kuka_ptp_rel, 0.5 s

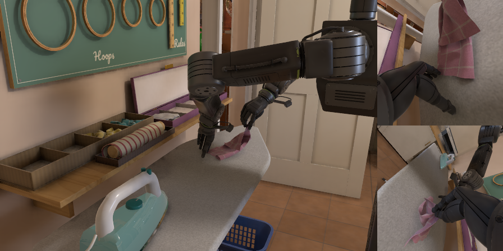R joints 77 66 -111 133 36 -25 4, 392 -124 987, 39 6 -92, 15 98 13, 0, tips 11 37 104, 22 40 105, 2 40 106, -10 38 102, -23 40 92. L joints 83 18 -119 89 57 -33 17, 513 -1 899, 18 22 -96, -34 93 15, 79, tips 12 7 104, 17 -85 106, 3 -85 105, -11 -86 102, -23 -85 87. Torso joints 832. Base. Camera -9 1013 1366, 48 -82 -30, -86 -50 0

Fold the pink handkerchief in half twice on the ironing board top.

L: PTP_REL {A1 0.00, A2 -1.15, A3 0.01, A4 -2.19, A5 2.17, A6 0.58, A7 -1.92}
L: GRIP(79.9)
